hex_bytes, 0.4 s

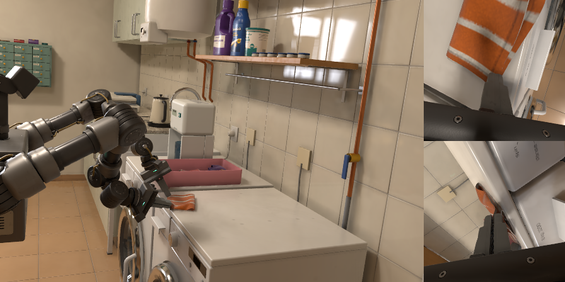R -118 502 1415, 79 28 55, -40 91 10, 2. L -131 508 1553, 53 85 0, -81 51 -29, 0. Base. Camera 1375, 2 18 98, 100 -8 0

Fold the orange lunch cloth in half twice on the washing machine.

80B8138017F88067F1E3B800800800800800800FFF800800800
